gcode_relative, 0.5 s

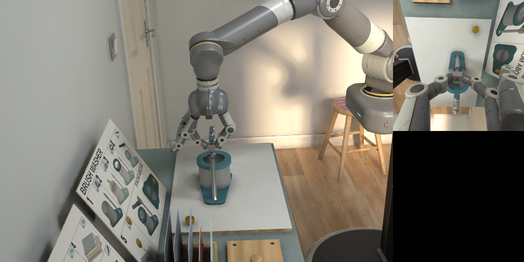R 669 292 1031, 0 -7 -100, 100 -9 1, 15, tips 0 -23 174, 30 102 174, 0 15 176, -30 94 176. Camera 715 1599 1668, -1 -91 -42, -100 4 -6

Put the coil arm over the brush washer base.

G91 G1 X0.0 Y0.5 Z-11.7 A-0.3 B-0.3 C-0.1 S0.3
M100 (middle) 0.0 -0.9 -1.1
